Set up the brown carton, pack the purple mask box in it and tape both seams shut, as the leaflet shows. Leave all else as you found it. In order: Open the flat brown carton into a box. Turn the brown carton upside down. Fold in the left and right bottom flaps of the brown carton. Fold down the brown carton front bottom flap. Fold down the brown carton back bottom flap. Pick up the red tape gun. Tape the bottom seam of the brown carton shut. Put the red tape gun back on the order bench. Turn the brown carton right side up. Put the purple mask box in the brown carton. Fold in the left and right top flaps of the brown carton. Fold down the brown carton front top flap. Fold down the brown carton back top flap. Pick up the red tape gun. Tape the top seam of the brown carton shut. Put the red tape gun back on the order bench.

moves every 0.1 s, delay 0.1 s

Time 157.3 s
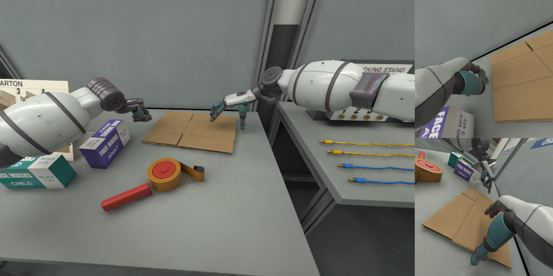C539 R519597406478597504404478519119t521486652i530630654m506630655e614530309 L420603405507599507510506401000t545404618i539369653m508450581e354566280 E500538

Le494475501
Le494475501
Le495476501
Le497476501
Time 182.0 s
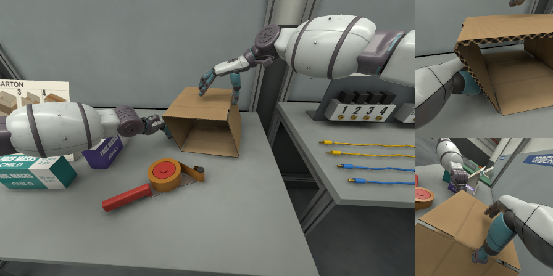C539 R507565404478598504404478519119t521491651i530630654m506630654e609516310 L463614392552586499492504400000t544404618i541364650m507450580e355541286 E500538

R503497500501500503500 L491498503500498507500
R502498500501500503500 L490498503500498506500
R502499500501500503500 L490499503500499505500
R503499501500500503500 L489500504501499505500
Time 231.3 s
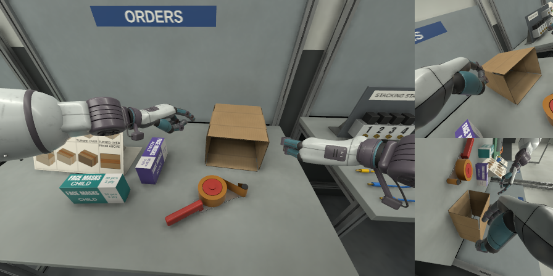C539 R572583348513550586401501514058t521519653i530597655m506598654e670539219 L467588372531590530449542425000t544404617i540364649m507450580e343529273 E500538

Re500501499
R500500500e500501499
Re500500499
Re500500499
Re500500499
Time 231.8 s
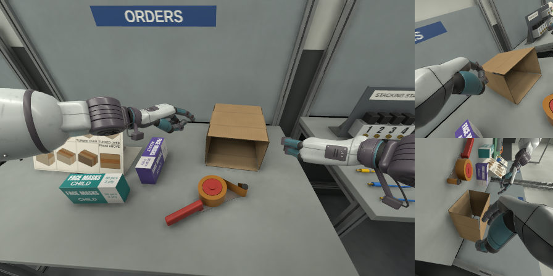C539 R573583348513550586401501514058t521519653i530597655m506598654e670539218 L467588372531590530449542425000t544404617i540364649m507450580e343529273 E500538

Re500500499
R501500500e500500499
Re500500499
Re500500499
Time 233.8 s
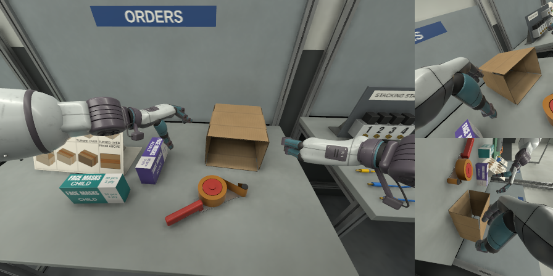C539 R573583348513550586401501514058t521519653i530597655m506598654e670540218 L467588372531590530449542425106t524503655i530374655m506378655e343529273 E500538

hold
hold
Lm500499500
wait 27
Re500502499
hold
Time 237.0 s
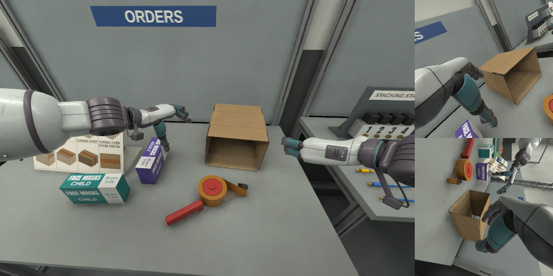C539 R573583348513550586401501514058t521519653i530597655m506598654e670540218 L467588372531590530449542425119t522514652i530374655m506370654e343529273 E500538

hold
Re500500500
Re500500500
Re500500499
Re500500499
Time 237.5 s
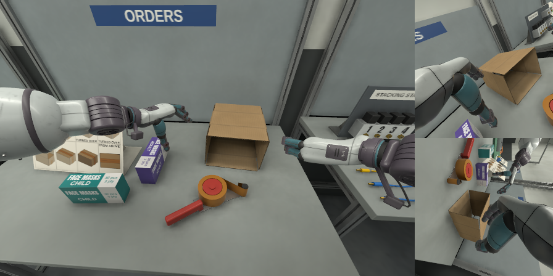C539 R573582348513550586401501514058t521519653i530597655m506598654e670539218 L467587372531590530449542425119t522514652i530374655m506370654e343529273 E500538

Re500500499
Re500500499
Re500500499
Re500500499
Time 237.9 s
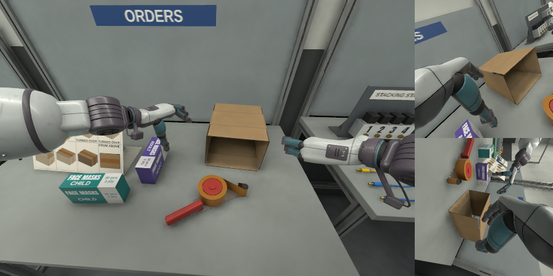C539 R573583348513550586401501514058t521519653i530597655m506598654e670540218 L467587372531590530449542425119t522514652i530374655m506370654e343529273 E500538

Re500500499
Re499500499
Re499500499
Re500501499
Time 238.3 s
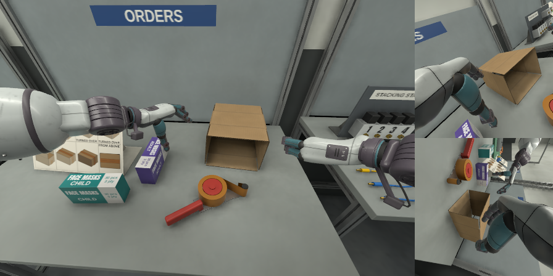C539 R573582348513550586401501514058t521519653i530597655m506598654e670540218 L467587372531590530449542425119t522514652i530374655m506370654e343529273 E500538

Re499501499
Re498537495
Re494572492
R497499500500500501500
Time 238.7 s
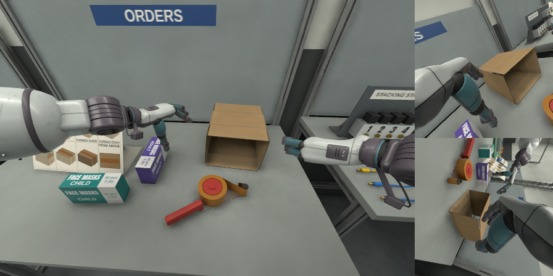C539 R573582348513550585401501515058t521519653i530597655m506598654e670540217 L467587372531590530449542425119t522514652i530374655m506370654e343529273 E500538

hold
hold
hold
hold
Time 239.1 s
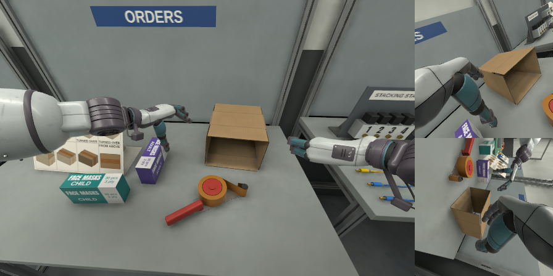C539 R577582347516550585402501518058t521519653i530597655m506598654e669549213 L467588372531590530449542425119t522514652i530374655m506370654e343529273 E500538

hold
Le499511499
R496500501 Le498519498
Le498521498
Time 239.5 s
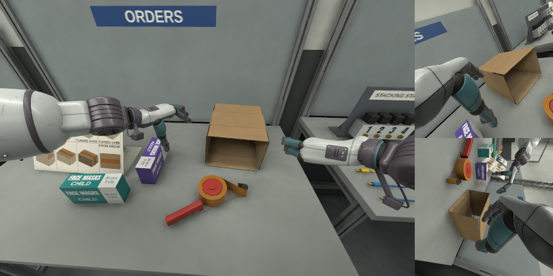C539 R573583348513550585401500515058t521519653i530597655m506598654e668559216 L467588372531590530449542425119t522514652i530374655m506370654e343531273 E500538

Le498520498
Le499521498
Le499520498
Le500520498
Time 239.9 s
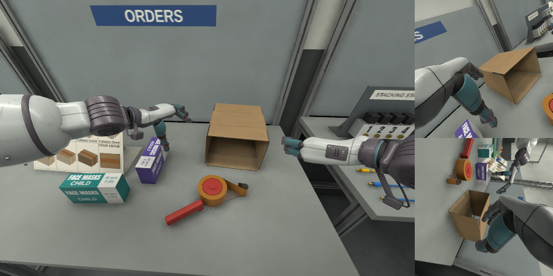C539 R573583348513550585401500515058t521519653i530597655m506598654e668559216 L467587372531590529449542425119t522514652i530374655m506370654e342539272 E500538

Le500521498
Le501520498
Le501521498
Le501521498
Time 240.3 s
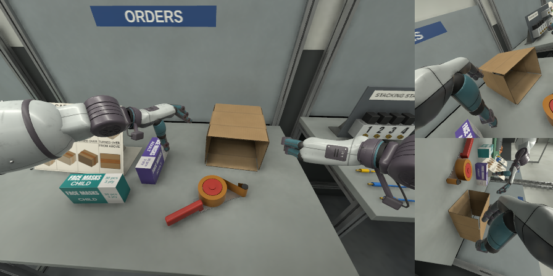C539 R573583348513550585401500515058t521519653i530597655m506598654e668559216 L467588372531590529449542425119t522514652i530374655m506370654e342547271 E500538

Le502521498
Le503522498
Le503521498
Le503522498
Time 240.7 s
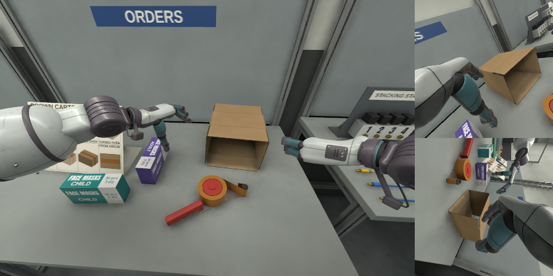C539 R573583348513550585401500515058t521519653i530597655m506598654e668559216 L467588372531590530449542425119t522514652i530374655m506370654e343556270 E500538

Le504522498
Le505523498
Le506524498
Le506524499
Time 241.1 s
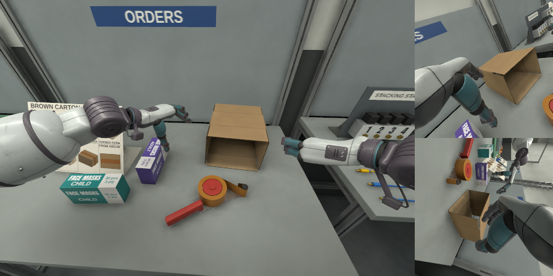C539 R573583348513550585401500515058t521519653i530597655m506598654e668559216 L467588372531590530449542425119t522514652i530374655m506370654e345566269 E500538

hold
hold
hold
hold
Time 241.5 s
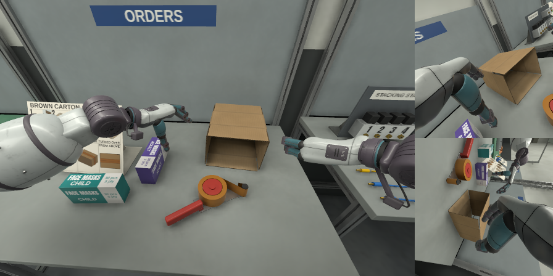C539 R573582348513550585401500515058t521519653i530597655m506598654e668558216 L467587372531590530449542425119t522514652i530374655m506370654e346571269 E500538

hold
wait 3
R497503501 L504503499504503503500t500494501i500498499m500501500
R494507503e500501506 L508506498507506506500t500491502i500502500m500504500
R493508504 L509508497508507508500t500489501i500505500m500508500
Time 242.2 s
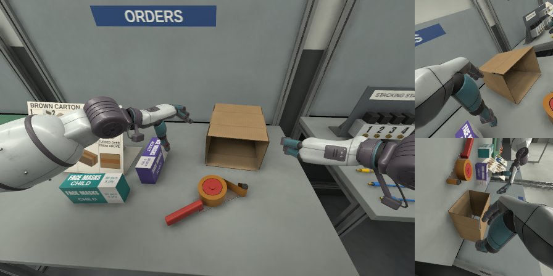C539 R572584348513550585401500515058t521519653i530597655m506598654e668559217 L468588372530590532445544428117t522511652i530376655m506370654e346571269 E500538

R493508504 L509507498508507508500t500489500i500506499m500510500
R493509504 L509507497509507508500t500489500m500511500
R493508504 L509506497509507508500t499489500m500511500
R493508503 L509507497509507508500t499489500i500503499m500511500
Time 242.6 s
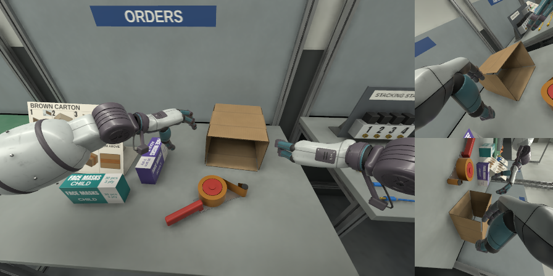C539 R569587350513550585401500515058t521519653i530597655m506598654e666565220 L472591371522589541433544440093t522497653i530384655m506382654e348572271 E500538

R493508503 L509507498508507508500t500489500i500507500m500511500
R493509504 L509507497508507508500t500490500i500510500m500511500
R493508504 L510507497509507507500t500497500i500510500m500511500
R493508504 L509507498509507507500t500498500i500510500m500505500
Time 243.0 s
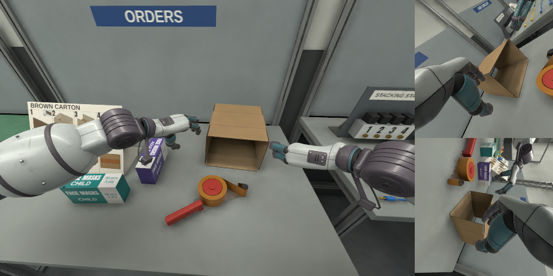C539 R566591351513550585401500515058t521519653i530597655m506598654e664573223 L475594371517585550423542453069t521484653i530393655m506396654e349573273 E500538

R493508504 L509507497508507508500t500499500i500504500m500504500
R493508504 L508507497508507508500t500498500i500504500m500502500
R493508503 L509507497509508508500t500499500m500501500
R493508503 L509507497509508508500t501491499i500507499m500504499
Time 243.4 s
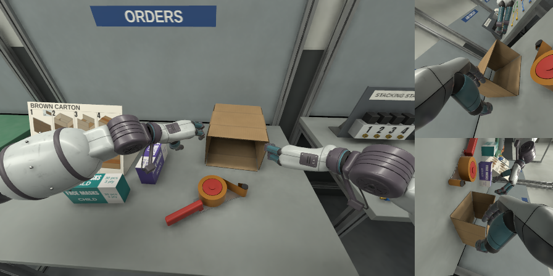C539 R563594353513550585401500515058t521519653i530597655m506598654e661580225 L479597370513580559414538467062t521483653i529400655m506402654e350574274 E500538

R493508504 L509507497508507508500t500499500i500502500m500501500
R493509504 L508508498508507507500t500495500i500504500m500502500
R493508504 L508508498508507507500t500503500i500499500m500499500
R493508503501500500500 L508508498508507508500m500499500
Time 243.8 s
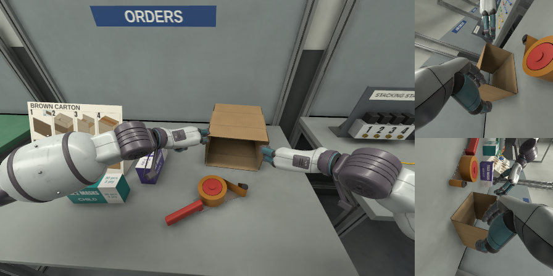C539 R560598355513550585401500515058t521519653i530597655m506598654e658586228 L482599370511574566407532479055t522479653i529403655m506403654e352574276 E500538

R493508503 L509507497509507508500t500503500
R493509503 L509507497509507508500
R493508504 L508508497508507508500
R493508504 L508508498508507508500
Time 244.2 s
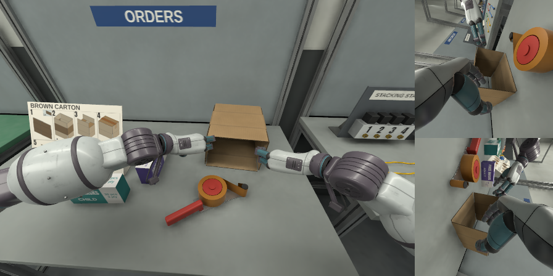C539 R557601356513550586401500515058t521519653i530597655m506598654e655592229 L486603369510565575402521494058t521481653i529403654m506403654e353574278 E500538

R493508504 L508508498508507508500
R493508504 L509508498508507507500
R492508503 L508508498509507507500
R493508503 L508508498509507508500
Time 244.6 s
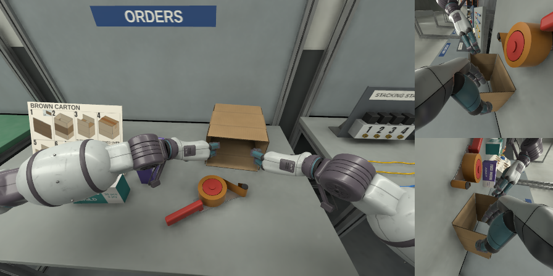C539 R554605358513550586401500515058t521519653i530597655m506598654e652597231 L490606368511557582401510506058t521481653i529403654m506403654e355574280 E500538

R493507504 L507507498508507508500
R496505503 L505504499
L502502499501502501500
hold
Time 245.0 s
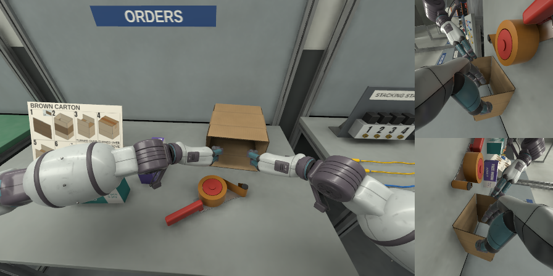C539 R552607359513550586401500515058t521519653i530597655m506598654e649601233 L492608368513550586401500514058t521481653i529403654m506403654e356574282 E500538

L500500500500500500500
L500500500
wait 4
L499499500
hold
